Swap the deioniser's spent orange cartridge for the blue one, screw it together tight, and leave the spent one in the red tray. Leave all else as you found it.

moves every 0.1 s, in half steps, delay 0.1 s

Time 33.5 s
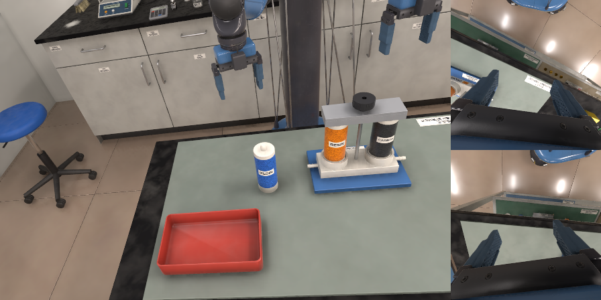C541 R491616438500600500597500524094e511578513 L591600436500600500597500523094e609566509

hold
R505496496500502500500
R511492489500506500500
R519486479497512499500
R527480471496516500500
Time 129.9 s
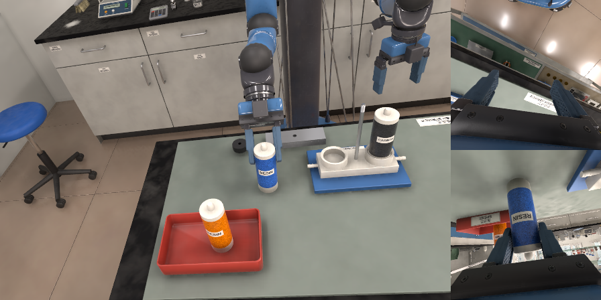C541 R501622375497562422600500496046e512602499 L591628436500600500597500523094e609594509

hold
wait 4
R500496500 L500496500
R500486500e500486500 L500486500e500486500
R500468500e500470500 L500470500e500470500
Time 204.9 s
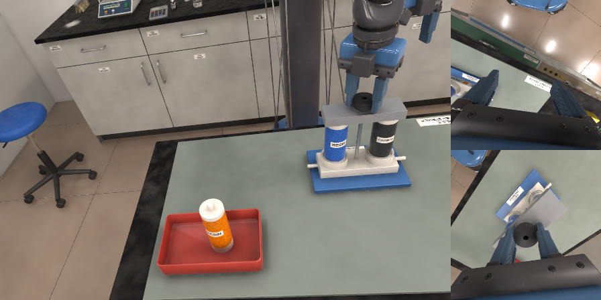C541 R551599382499600500579501439038e533544460 L591600436500600500597500523094e609566509

R500498500499522498500
R500498500498524501500
R500498500498522501500
R500498500499514498500
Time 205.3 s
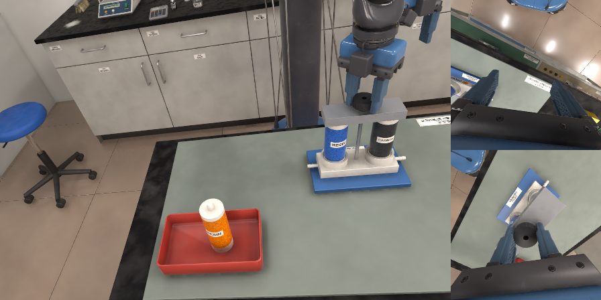C541 R551599382499600500571501430038e533544460 L591600436500600500597500523094e609566509

hold
hold
R500498500498512501500
R500498500498520501500
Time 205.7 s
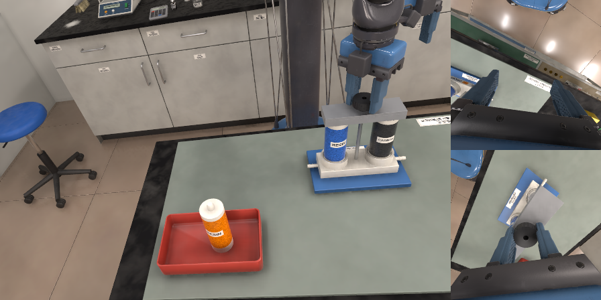C541 R551599382500600500567500426038e533544460 L591600436500600500597500523094e609566509

R500498500498524501500
R500498500498524501500
hold
R500498500498506501500
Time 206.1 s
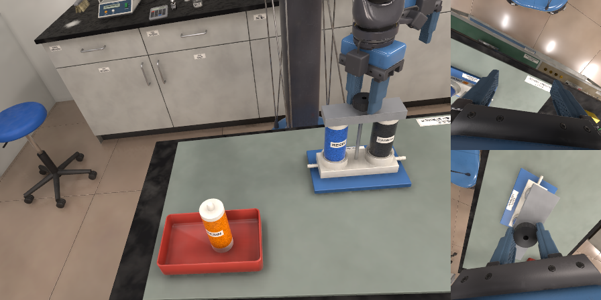C541 R551599382499600500554500416038e533544460 L591600436500600500597500523094e609566509

hold
hold
R498498501497510499500
R498498501497518499500
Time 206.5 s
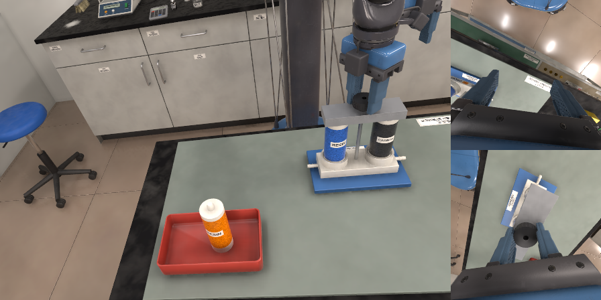C541 R551599382499600500553500415038e533544460 L591600436500600500597500523094e609566509

R500498500498520501500
R500498500498520501500
hold
hold
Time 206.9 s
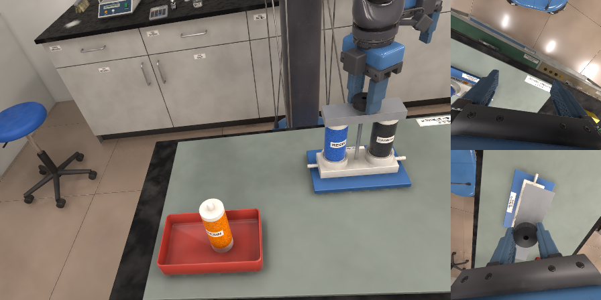C541 R551599382499600500542500409038e533544460 L591600436500600500597500523094e609566509

hold
R500498500498512501500
R500498500498518501500
R500498500498520501500
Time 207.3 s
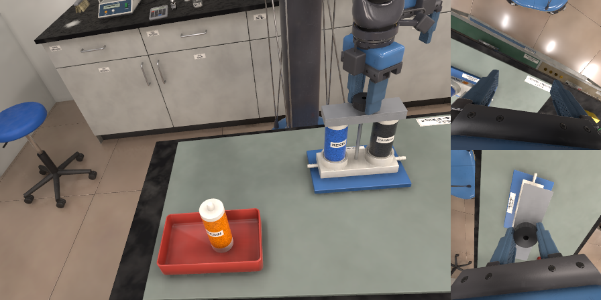C541 R551599382499600500538500408038e533544460 L591600436500600500597500523094e609566509

R500498500498520501500
R500498500498514501500
hold
hold
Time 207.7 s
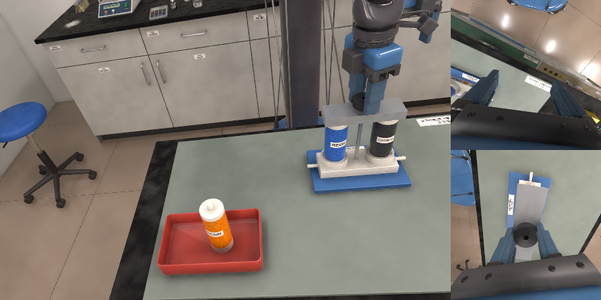C541 R551599382499600500528500404038e533544460 L591600436500600500597500523094e609566509

R500498500500512500500
R500498500500520500500
R500498500498522501500
R500498500498520501500
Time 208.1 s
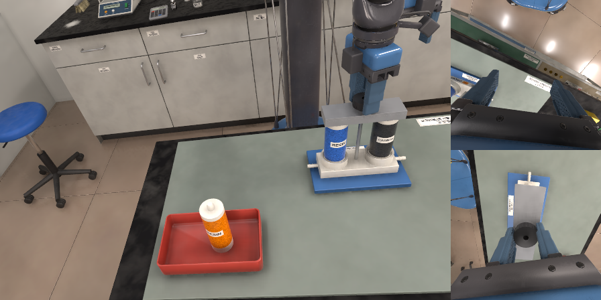C541 R551599382499600500522500403038e533544460 L591600436500600500597500523094e609566509

R500498500500514500500
hold
hold
R500498500500506500540
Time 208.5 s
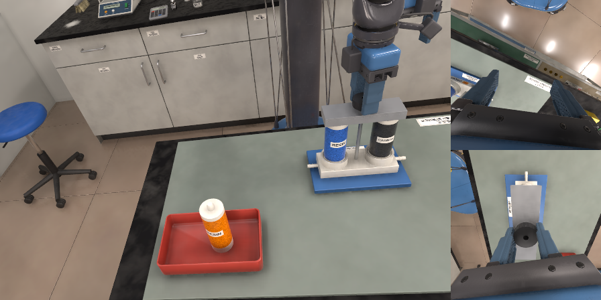C541 R551599382499600500515500401038e533544460 L591600436500600500597500523094e609566509

R500498500500506500540
R500498500500504500540
R499500503500504500540
R499500503500502500535
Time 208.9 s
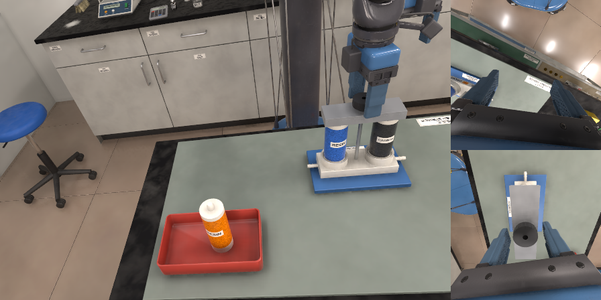C541 R551598382499600500513500401067e533544460 L591600436500600500597500523094e609566509

hold
hold
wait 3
R500492500
R500482500
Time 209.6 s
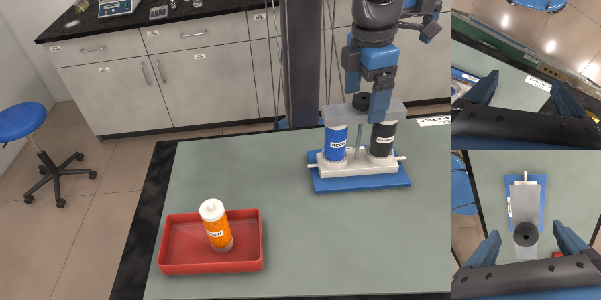C541 R551598382499600500513500401094e533544460 L591600436500600500597500523094e609566509

R501472502
R497464503
R489462509497492499500
R480464515497482499500
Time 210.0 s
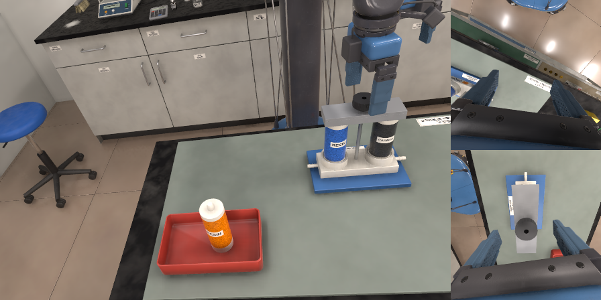C541 R551593382499600500513500401094e533544460 L591600436500600500597500523094e609566509

R475476519497476499500
R472488521496472500500
R470494521494470500500
R471496523494468500500
